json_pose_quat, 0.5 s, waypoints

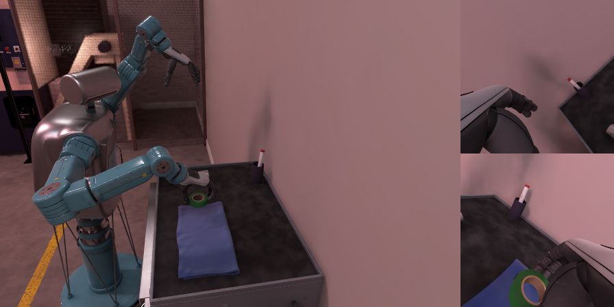R 487 -429 86, 2 21 -98, 99 13 5, 54, tips 15 12 124, 21 82 125, 3 82 125. L 467 -76 385, 0 0 -100, -100 0 0, 96, tips 15 12 123, 21 -106 124, 4 -106 125. Camera 434 -1268 662, 17 88 -44, 98 -18 1
{"right": {"position": [0.487, -0.429, 0.086], "rotation": [0.063, -0.653, -0.750, -0.088], "gripper": 0.054, "thumb": [0.015, 0.012, 0.124], "index": [0.021, 0.082, 0.125], "middle": [0.003, 0.082, 0.125]}, "left": {"position": [0.467, -0.076, 0.385], "rotation": [0.000, 0.707, -0.707, 0.000], "gripper": 0.096, "thumb": [0.015, 0.012, 0.123], "index": [0.021, -0.106, 0.124], "middle": [0.004, -0.106, 0.125]}}

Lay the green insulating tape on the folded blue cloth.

{"right": {"position": [0.485, -0.514, 0.051], "rotation": [0.062, -0.653, -0.750, -0.085], "gripper": 0.040, "thumb": [0.016, 0.028, 0.122], "index": [0.020, 0.070, 0.124], "middle": [0.004, 0.076, 0.124]}}
